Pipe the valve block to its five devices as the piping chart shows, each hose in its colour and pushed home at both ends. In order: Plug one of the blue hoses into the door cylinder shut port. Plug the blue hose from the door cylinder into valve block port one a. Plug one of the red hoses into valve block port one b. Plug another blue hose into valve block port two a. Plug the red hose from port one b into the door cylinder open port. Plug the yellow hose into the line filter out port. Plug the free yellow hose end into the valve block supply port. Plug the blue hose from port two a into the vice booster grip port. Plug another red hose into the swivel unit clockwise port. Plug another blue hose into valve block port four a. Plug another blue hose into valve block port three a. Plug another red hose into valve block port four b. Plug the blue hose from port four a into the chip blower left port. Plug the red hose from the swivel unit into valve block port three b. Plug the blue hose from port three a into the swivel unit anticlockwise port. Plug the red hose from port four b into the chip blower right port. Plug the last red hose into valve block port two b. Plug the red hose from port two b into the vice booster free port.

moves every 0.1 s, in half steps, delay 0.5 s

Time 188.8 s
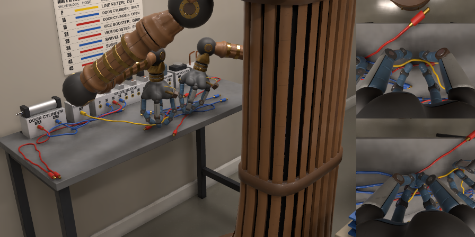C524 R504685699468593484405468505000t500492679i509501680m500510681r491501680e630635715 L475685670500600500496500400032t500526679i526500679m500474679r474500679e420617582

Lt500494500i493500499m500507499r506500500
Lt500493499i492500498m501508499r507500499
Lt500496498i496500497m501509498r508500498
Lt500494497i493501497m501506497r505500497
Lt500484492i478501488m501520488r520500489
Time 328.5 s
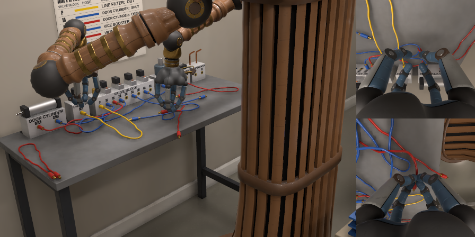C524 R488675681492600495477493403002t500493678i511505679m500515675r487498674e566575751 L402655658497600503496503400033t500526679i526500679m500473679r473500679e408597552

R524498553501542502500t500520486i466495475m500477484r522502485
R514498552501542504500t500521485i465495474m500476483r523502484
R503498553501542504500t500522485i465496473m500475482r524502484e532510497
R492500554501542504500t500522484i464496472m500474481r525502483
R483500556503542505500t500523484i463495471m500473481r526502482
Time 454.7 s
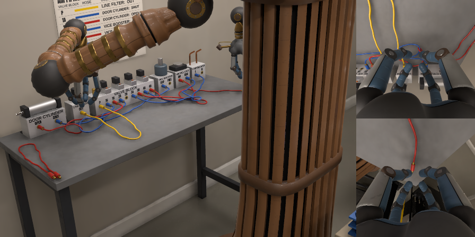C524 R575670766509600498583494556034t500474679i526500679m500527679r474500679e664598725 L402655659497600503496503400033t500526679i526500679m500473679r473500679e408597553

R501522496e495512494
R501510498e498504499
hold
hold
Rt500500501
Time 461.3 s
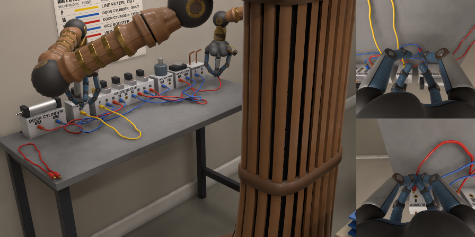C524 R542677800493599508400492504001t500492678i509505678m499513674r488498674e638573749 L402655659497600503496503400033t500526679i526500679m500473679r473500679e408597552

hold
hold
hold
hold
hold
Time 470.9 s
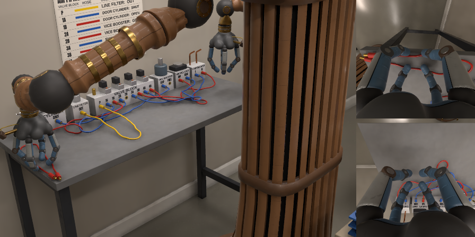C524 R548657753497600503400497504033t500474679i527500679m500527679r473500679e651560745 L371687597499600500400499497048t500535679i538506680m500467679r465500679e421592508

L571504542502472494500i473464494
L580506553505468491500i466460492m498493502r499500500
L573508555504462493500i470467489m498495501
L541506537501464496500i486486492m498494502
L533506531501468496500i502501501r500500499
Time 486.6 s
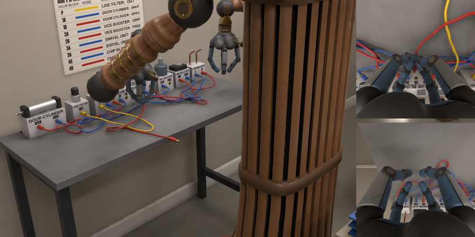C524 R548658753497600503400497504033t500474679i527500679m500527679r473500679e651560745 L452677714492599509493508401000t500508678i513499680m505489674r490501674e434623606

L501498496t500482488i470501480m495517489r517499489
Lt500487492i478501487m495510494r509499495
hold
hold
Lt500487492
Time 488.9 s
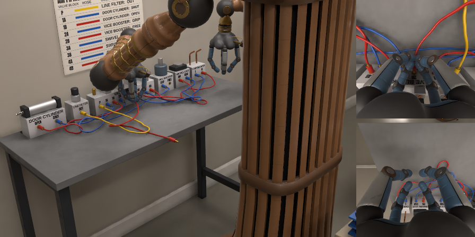C524 R548658753497600503400497504033t500474679i527500679m500527679r473500679e651560745 L443679723497600503500503400000t500508679i513499680m505489675r489500674e435617617

L497496503t500487492i477501486m495510494r510499494
Lt500484490i474501483m495514491r513499492
L498498499502498501500t500482488i470501480m495517489r517499489
Lt500479485i466501476m495521485r520499486
Lt500476483i463501472m495524482r523499483
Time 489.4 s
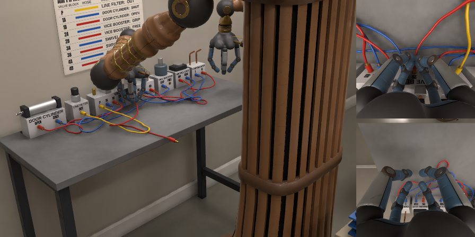C524 R548657753497600503400497504033t500474679i527500679m500527679r473500679e651560745 L442680724496600503500503400000t500508679i513499680m505489675r489501674e435616618

L497498497503500503500t500473480i458501467m495529478r528499479
L497498497511500512500
L499500498519500520500e493516469
L498498499518500518500
L495494503
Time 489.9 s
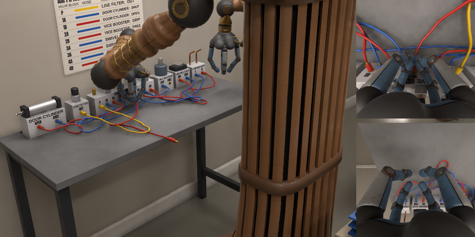C524 R548658753497600503400497504033t500474679i527500679m500527679r473500679e651560745 L442679725496600504501504400000t500508679i513499680m505489674r489501674e435616618

L494494507503500503500
L491494508
L489492509
L486492511
L484494510
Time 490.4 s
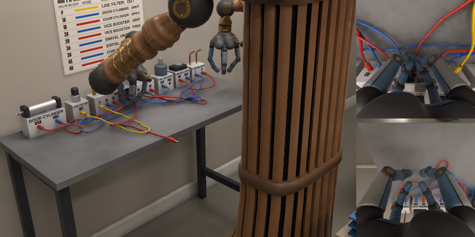C524 R548658753497600503400497504033t500474679i527500679m500527679r473500679e651560745 L441680725486598513500513401000t500508679i513499680m505489674r490501674e434619613

L487494509t500501500i498501499m495492504r496498505
hold
Lt500498499i495500498m494494504r494497504
Lt500485491i478498487m493510494r511496492
Lt500483490i476498485m495516491r515498489
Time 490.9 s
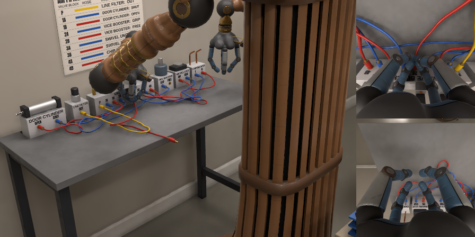C524 R548657753497600503400497504033t500474679i527500679m500527679r473500679e651560745 L440680727485598513500514401000t500508679i513499680m505490674r490502674e434618614

L494502500t500484491i478499487m496515492r515498491
L500500494t500492494i486499491m496509495r508498495
L503500489t500506499i501499496m496497499r496498499
L503500490t500511498i512499498m496490501r489498501
L502496492t500516501i513499500m496489502r487498503
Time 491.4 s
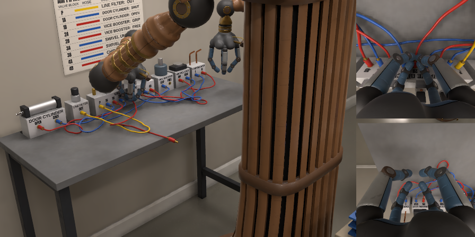C524 R548658753497600503400497504033t500474679i527500679m500527679r473500679e651560745 L440679728485598514499514401007t500512680i514501681m505485677r486502678e434618615

L508476488497500497500t500514501m495489502
L515456479494502492500t500506501i505500501m496491502r496500501
L524454468486508485500t500501500m499497501
L530464455479518481500t500499500m501501500
L532474449481536486500t500499500e484480499
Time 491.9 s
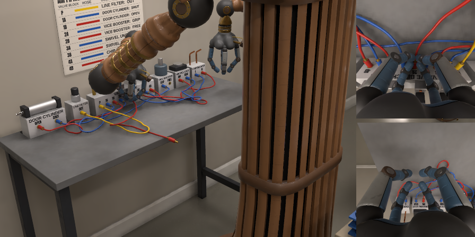C524 R548658753497600503400497504033t500474679i527500679m500527679r473500679e651560745 L440679727485598515500515401014t500515677i516500677m503482677r483500676e434619613

L529482444488550492500t500499500
L528488442493556496500m500501500
L531494440495558496500
L530494442497560497500e469476472
L527494445496560499500e458458473
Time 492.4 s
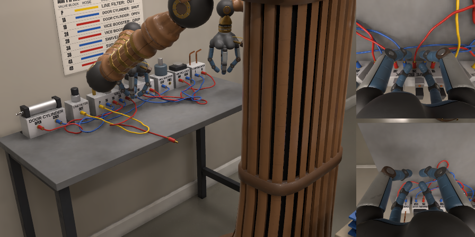C524 R548658753497600503400497504033t500474679i527500679m500527679r473500679e651560745 L445670720495600506494506400036t500527679i526500679m500472679r474500679e432617613

L523494444496560499500e464468473
L523498444498560499500e476484470
L525498445498560499500e480488469
L525498445498558499500e481486471
L525500445499558498500e481486471
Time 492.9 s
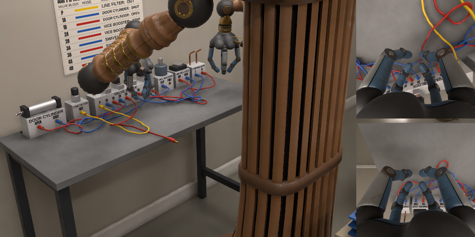C524 R548657753497600503400497504033t500474679i527500679m500527679r473500679e651560745 L454667705499600501445501417034t500526679i526500679m500473679r474500679e425614605

L525502445499560498500
L522504446498558499500
L522504446498558499500
L524506447498558499500
L525508445498558499500
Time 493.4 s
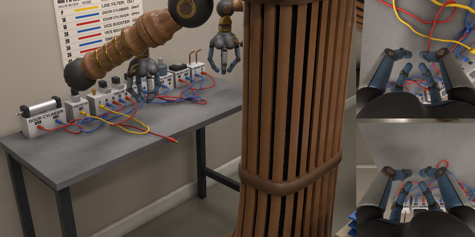C524 R548657753497600503400497504033t500474679i527500679m500527679r473500679e651560745 L460667690499600501409499459034t500526679i526500679m500473679r474500679e418608595

L523512444498558499500
L522514446501558498500
L522514446501558498500
L523514444498558499500
L522516446498558499500
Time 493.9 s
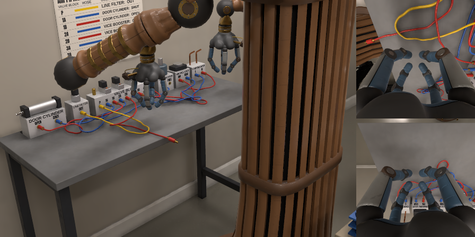C524 R548658753497600503400497504033t500474679i527500679m500527679r473500679e651560745 L467668676499600501401499515034t500526679i526500679m500473679r474500679e413604587

L522516448498556499500
L522514448500556500500e493488481
L524514449500554500500e493490481
L520512456501546498500e493482489
L515510463498538499500e489480495
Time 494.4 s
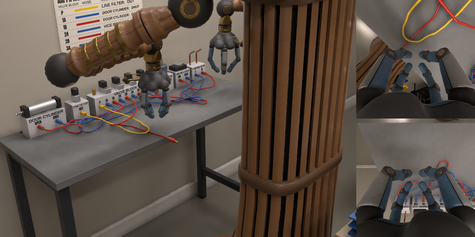C524 R548657753497600503400497504033t500474679i527500679m500527679r473500679e651560745 L473672661499600500425499566034t500526679i526500679m500473679r474500679e409599579

L512508474498528499500
L508506481500520500500
L503502489
hold
hold
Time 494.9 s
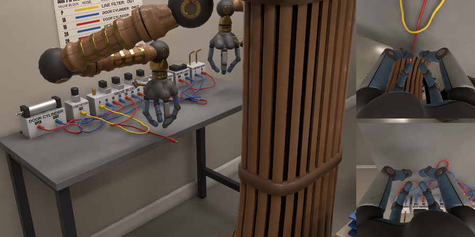C524 R548657753497600503400497504033t500474679i527500679m500527679r473500679e651560745 L479677648499600501467499594034t500526679i526500679m500473679r474500679e406594575

hold
L504508495503500503500t500501500i501500500m500499500r499500500
L509518490506500508500
L514526489509500513500t500501500
L514532489510500516500
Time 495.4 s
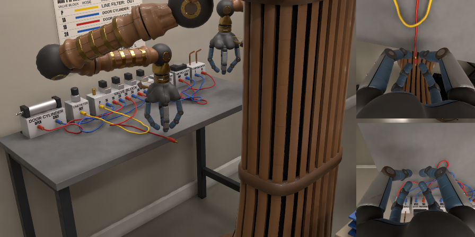C524 R548658753497600503400497504033t500474679i527500679m500527679r473500679e651560745 L481678644499600500483499598034t500526679i526500679m500473679r474500679e405591575

L511532491509500513500
L508530494508500509500
L501524496505500506500
L499518498
L499510496
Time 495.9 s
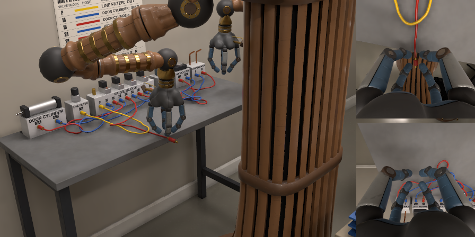C524 R548658753497600503400497504033t500474679i527500679m500527679r473500679e651560745 L483683643493600505483494598035t500527679i527500679m500473679r473500679e407594577

L499510496500500500500
Lt500501501
Li501501501
Lt500499501i498501501m500503500r503500500
Lt500496501i496501501m500506500r505500500
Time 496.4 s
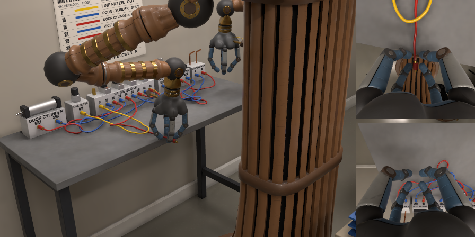C524 R548657753497600503400497504033t500474679i527500679m500527679r473500679e651560745 L484688643486599510483488598035t500527678i527499678m500472679r473500679e409599579

hold
Lt500495500i495501500m500506500r505500500
Lt500494500i494501500m500506500r505500500
Lt500494499i495500500m500506499r505500500
Lt500493499i495500500m500501499r501500500
Lt500492499i494500500
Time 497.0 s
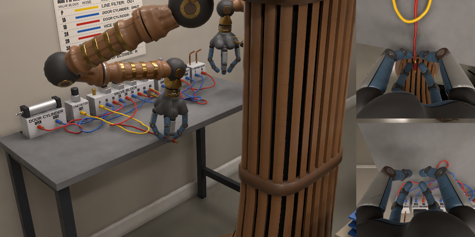C524 R548658753497600503400497504033t500474679i527500679m500527679r473500679e651560745 L484688643486598511484487598030t500526679i525499679m500476679r476500679e409599579

Li494500500
Lt500492499i494500500
Lt500491498i494500499
Lt500491498i493500499
Lt500492498i493500500
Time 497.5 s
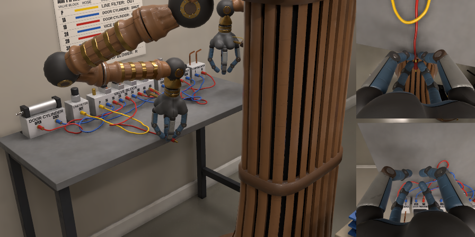C524 R548658753497600503400497504033t500474679i527500679m500527679r473500679e651560745 L484688643486598512484486598021t500521680i517500679m501481679r479501680e409599578

Lt500493499i492500501
L500514492t500492499i492500500
L499506496493500496500t500498499i496500499m500501500r503500499
L496494499492500491500t500489493i480502489m500517492r518500491
L496480499489500486500t500479485i464503476m500531480r532500480e493486488
